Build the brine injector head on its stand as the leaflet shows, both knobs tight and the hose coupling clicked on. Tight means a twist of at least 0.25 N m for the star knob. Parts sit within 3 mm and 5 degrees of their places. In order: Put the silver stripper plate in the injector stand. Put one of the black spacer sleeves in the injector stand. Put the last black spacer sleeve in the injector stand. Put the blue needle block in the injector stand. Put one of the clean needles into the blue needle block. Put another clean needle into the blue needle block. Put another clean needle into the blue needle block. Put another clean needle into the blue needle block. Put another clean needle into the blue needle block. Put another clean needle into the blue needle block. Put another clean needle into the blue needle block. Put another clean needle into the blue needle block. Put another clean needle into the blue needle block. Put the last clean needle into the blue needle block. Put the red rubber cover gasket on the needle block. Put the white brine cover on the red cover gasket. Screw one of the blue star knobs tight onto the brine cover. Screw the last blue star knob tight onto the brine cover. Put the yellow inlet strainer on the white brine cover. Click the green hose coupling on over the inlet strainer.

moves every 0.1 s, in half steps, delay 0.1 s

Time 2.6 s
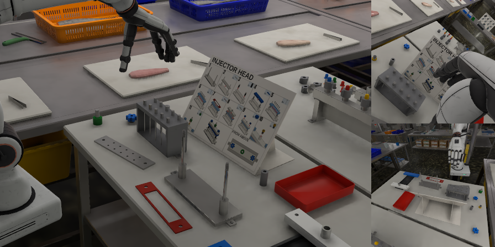C528 R472653643500600499572501569136t521485675i530648677m506649678r482650673l460647646e363605568

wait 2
Ri501500500m501500500r500485502l500497502
Ri503500500m502500500r501441491l502469509
Rm503500500r502416458l509424494
Ri503501500r503429424l511413454
Rr501467433l506445432
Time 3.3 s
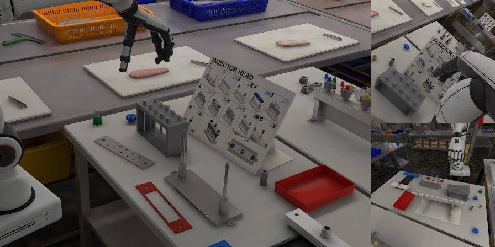C528 R472653643500600499572501569136t521485675i533648677m508649678r484574647l466589650e363605568

Rr501494465l502484452
R500500500r501500492l499503479
Ri500499500r501500498l501501494
R497506499t500503501i500498501m500499500r501500498l501501495
R492516501t500507502i500497501m500496500r500500496l501500496
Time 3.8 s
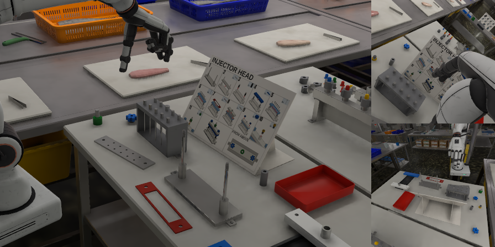C528 R472653643500600499572501569136t521484675i534645678m509649678r486557595l469555586e363605568

R487534505500498500500t500504501i500498500m500495500r500500499l500500499
R481552507t500504501i500497500m500495500
R478564509500498500500t500504500i500497499m500495500
R476566509t500505500i500497499m500495500
R478564509502498499500t500509500i500496500m500495500l501500500
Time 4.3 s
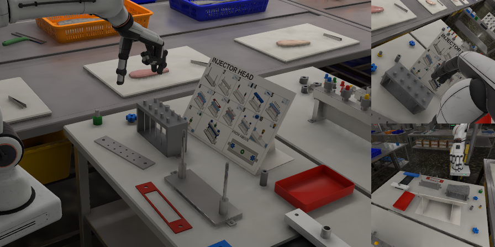C528 R468666645500600498571501570128t522492677i534641678m509642678r486557593l469555585e361606566

R476566509502498499500t500504500i500494500m500495500
R476566511500498500500t500507500i500490500m500490500
R476566511500498500500i500495500m500495500
R476566509500496500500t500509500i500493500m500492500
R475564507t500508500i500494500m500494500
